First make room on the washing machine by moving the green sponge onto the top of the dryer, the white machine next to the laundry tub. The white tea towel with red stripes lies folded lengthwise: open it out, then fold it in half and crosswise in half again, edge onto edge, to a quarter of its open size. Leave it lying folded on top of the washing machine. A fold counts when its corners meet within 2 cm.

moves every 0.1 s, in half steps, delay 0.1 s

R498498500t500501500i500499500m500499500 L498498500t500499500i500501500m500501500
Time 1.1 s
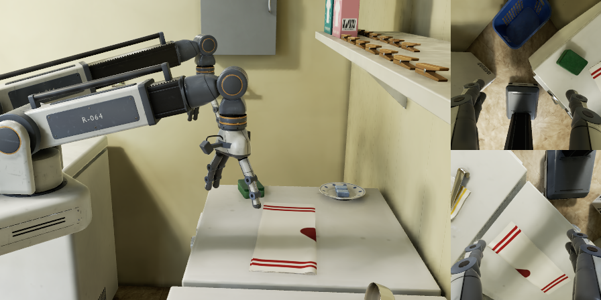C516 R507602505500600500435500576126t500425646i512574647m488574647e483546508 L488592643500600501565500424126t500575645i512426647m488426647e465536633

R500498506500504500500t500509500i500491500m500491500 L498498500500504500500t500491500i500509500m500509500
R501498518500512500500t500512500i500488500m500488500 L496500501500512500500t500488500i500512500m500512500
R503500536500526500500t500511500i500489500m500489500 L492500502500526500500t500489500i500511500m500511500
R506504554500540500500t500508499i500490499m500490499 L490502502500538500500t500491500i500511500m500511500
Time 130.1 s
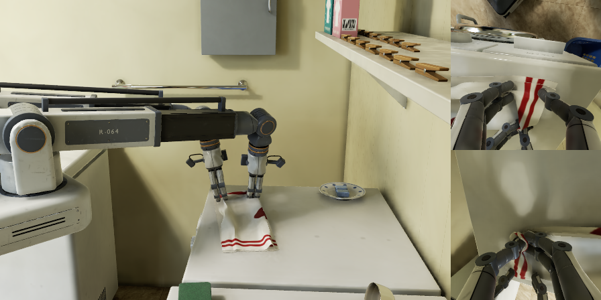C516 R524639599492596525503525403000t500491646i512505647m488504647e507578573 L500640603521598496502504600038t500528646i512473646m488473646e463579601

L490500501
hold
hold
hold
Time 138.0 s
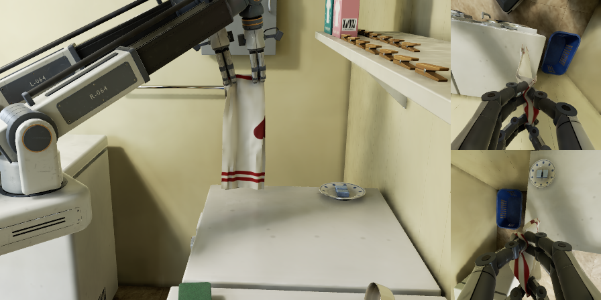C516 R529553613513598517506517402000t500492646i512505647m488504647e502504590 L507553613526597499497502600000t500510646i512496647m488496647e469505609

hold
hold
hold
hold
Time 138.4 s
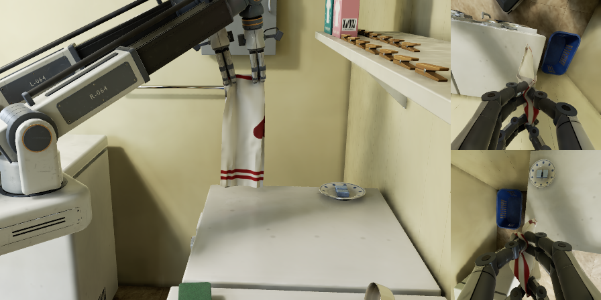C516 R528553613513598517506517402000t500492646i512505647m488504647e502504590 L507553613526597499497502600000t500510646i512496647m488496647e469505609

hold
hold
hold
hold
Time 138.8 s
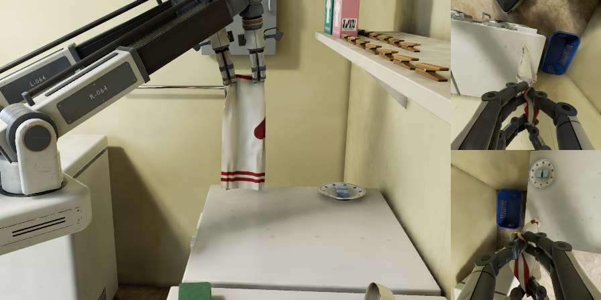C516 R528553613513598517506517402000t500492646i512505647m488504647e502504590 L507553613526597499497502600000t500510646i512496647m488496647e469505609

hold
hold
hold
hold
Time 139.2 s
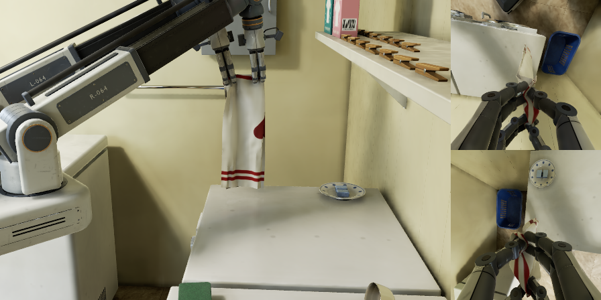C516 R528553613513598517506517402000t500492646i512505647m488504647e502504590 L507553613526597499497502600000t500510646i512496647m488496647e469505609

hold
hold
hold
hold
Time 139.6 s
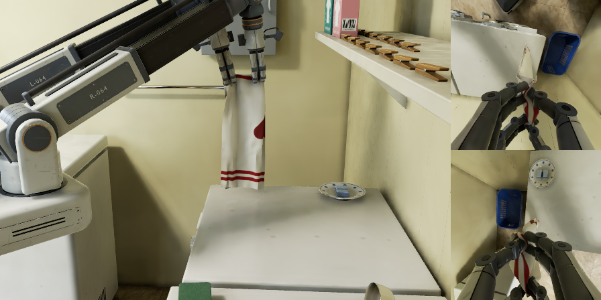C516 R528553613513598517506517402000t500492646i512505647m488504647e502504590 L507553613526597499497502600000t500510646i512496647m488496647e469505609

hold
hold
hold
hold
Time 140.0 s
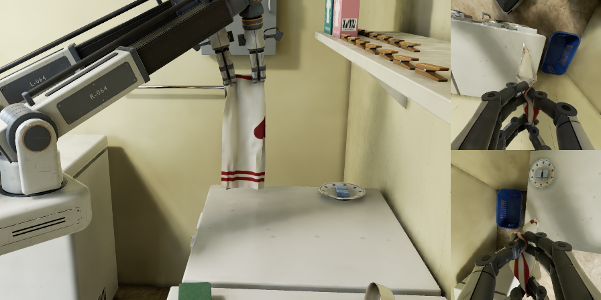C516 R528553613513598517506517402000t500492646i512505647m488504647e502504590 L507553613526597499497502600000t500510646i512496647m488496647e469505609

hold
hold
hold
R496504493499500502500 L499504494499500502500
R498514484497500505500 L498514486
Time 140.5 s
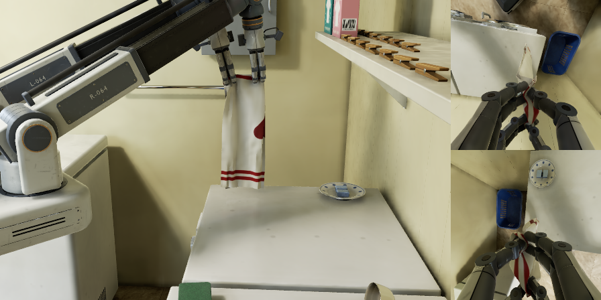C516 R528553613513598517506517402000t500492646i512505647m488504647e502504590 L507553613526597499497502600000t500510646i512496647m488496647e469505609

R501524471496500507500 L498524469497500505500
R501530456494500510500 L499530455496500507500
R501528440495500512500 L499528440494500508500
R500522428496500509500 L499524430492500508500
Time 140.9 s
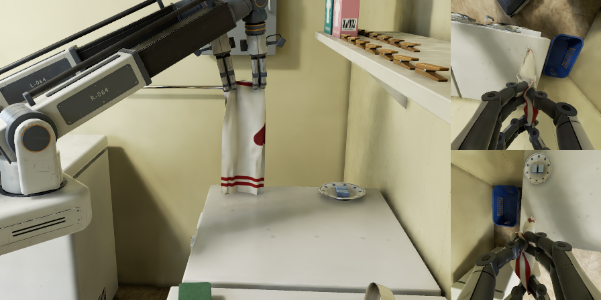C516 R529558608508599514505514401000t500492646i512505647m488504647e504508587 L507558607522597497497504600000t500510646i512496647m488496647e471509605

R501518421500500506500 L499518422491502506500
R500518419500500506500 L500516419493502506500
R502522417500500506500 L502522417493500506500
R502528417501500504500 L502528417493500506500
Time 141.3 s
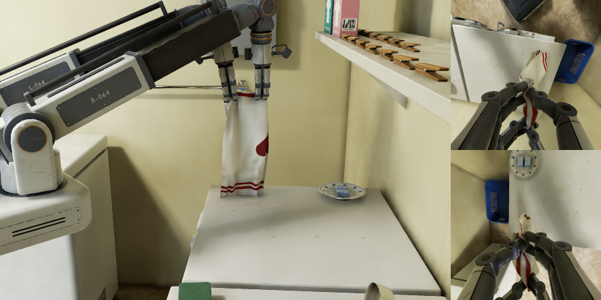C516 R529563592502599513504513401000t500492646i512505647m488504647e507512574 L507563592517598491497509600000t500510646i512496647m488496647e474513595

R500534418501500504500 L500534419493502506500
R500536418502500501500 L500536419493502506500
R500542419502500501500 L500542419494500508500
R501548421 L501548421494500508500
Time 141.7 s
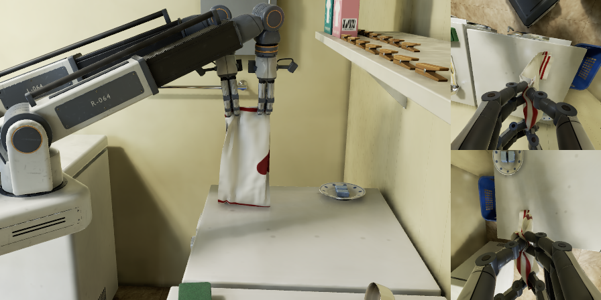C516 R530570575499599514504515401000t500492646i512505647m488504647e508519558 L508570574513598487497514599000t500510646i512496647m488496647e477519582

R500554426502500500500 L500556428495500505500
R501560430 L499560432495502505500
R500564436504500499500 L498564436495502505500
R500568444 L498568445495500505500
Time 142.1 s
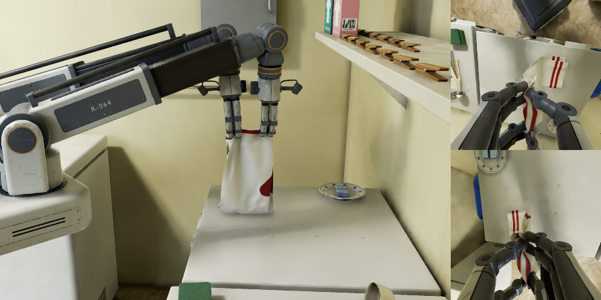C516 R531582559499599516504516401000t500492646i512505647m488504647e508529544 L509582558508598483497517599000t500510646i512496647m488496647e480529571

R497572466501500498500 L497574466497500505500
R498576490 L498576490500500506500
R496576517500500500500 L496576517500500506500
R497576536 L497576538501500504500
